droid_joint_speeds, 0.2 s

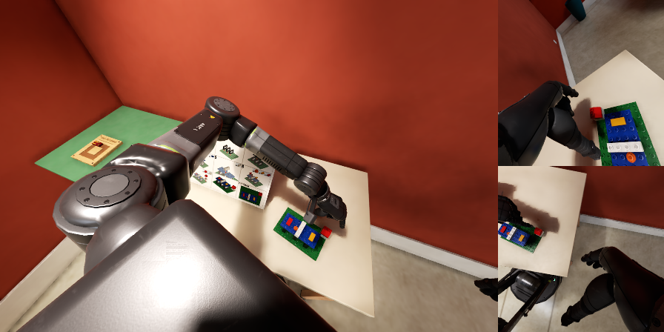R joints 68 79 -63 111 -79 86 -143, 332 -330 324, -57 29 -77, 81 8 -58, 96, tips 15 -12 123, 21 106 124, 4 106 125, -13 107 122, -28 104 102. L joints 75 29 -105 106 56 -36 21, 378 -24 144, 1 -1 -100, -35 94 -1, 72, tips 15 12 123, 15 -106 124, 7 -44 74, -10 -40 66, -22 -39 60. Torso joints 398. Base. Head 40 52. Camera 49 46 723, 47 40 -79, 64 -77 0

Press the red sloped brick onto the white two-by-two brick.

[0.00, 0.00, 0.00, -0.01, 0.00, 0.00, -0.01, 0.00, 0.000, 0.000, 0.000, 0.000, 0.000, 0.000, 0.000, 0.000, 0.000, 0.000, 0.000, 0.000, 0.000, 0.000, 0.000, -0.20, 0.28, 0.26, 0.51, -0.70, -0.57, 0.96, 0.25, 0.000, 0.000, 0.000, 0.000, 0.000, 0.000, 0.000, 0.000, 0.000, 0.000, 0.000, 0.000, 0.000, 0.000, 0.000, 0.000, 0.000, 0.000, 0.00, 0.00, 0.00]
